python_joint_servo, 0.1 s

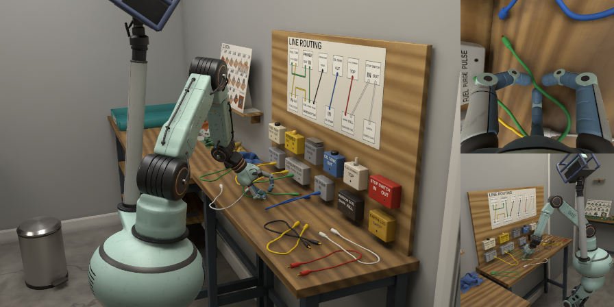R joints -48 36 115 89 -40 143, 430 296 10, 63 -16 -76, -73 19 -65, 19, tips 0 -19 133, 15 8 132, -15 8 132. Torso joints 280. Base. Camera -287 -1295 714, 32 90 -29, 94 -35 -2
arm.servo_j([-0.842, 0.632, 2.015, 1.562, -0.706, 2.497])
arm.gripper.move(0.019)
arm.move_thumb(0.000, -0.019, 0.133)
arm.move_index(0.015, 0.008, 0.132)
arm.move_middle(-0.015, 0.008, 0.132)
torso.move(0.280)
base.move(0.000, 0.000, 0.000)

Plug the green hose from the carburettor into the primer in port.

arm.gripper.move(0.027)
arm.move_thumb(0.000, -0.021, 0.133)
arm.move_index(0.018, 0.011, 0.132)
arm.move_middle(-0.019, 0.011, 0.132)
